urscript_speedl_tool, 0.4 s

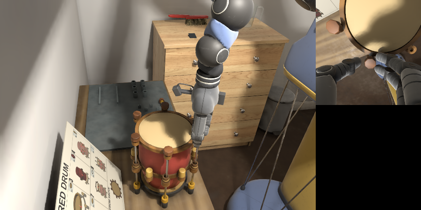R 133 507 565, 0 100 1, 27 -1 96, 31, tips 0 -27 176, 15 26 178, -15 26 178. Base. Camera 782, 2 58 81, 100 -3 0

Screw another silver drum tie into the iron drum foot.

speedl(in_tool([-0.007, -0.001, 0.000, -0.01, 0.01, -1.92]), a=5)
rq_move(202)
set_thumb([0.000, 0.000, 0.000])
set_index([0.000, 0.000, 0.000])
set_middle([0.000, 0.000, 0.000])
set_base([0.000, 0.000, 0.000])
